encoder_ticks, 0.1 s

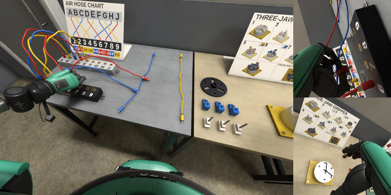R joints 70 124 -26 114 -78 88 -148, 297 -500 422, 1 0 -100, 86 -51 1, 96, tips 15 -12 123, 21 106 124, 4 106 125, -13 107 122, -28 104 102. L joints 102 104 -124 125 155 9 -153, 479 380 94, 81 36 -46, -41 91 -1, 2, tips 19 -36 105, 18 -60 107, 6 -45 62, -10 -44 56, -22 -42 51. Torso joints 251. Base. Head 5 48. Camera 127 7 472, 57 6 -82, 8 -100 -1
2849,3458,1754,3340,1164,3053,367,96,15,-12,123,21,106,124,4,106,125,-13,107,122,-28,104,102,3208,3227,641,3470,3815,2148,311,2,19,-36,105,18,-60,107,6,-45,62,-10,-44,56,-22,-42,51,251,0,0,2048,2102,2597

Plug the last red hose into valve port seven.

2849,3458,1754,3340,1164,3053,367,96,15,-12,123,21,106,124,4,106,125,-13,107,122,-28,104,102,3209,3227,640,3470,3815,2147,311,0,20,-44,101,21,-51,103,6,-45,62,-10,-44,56,-22,-42,51,251,0,0,2048,2102,2596
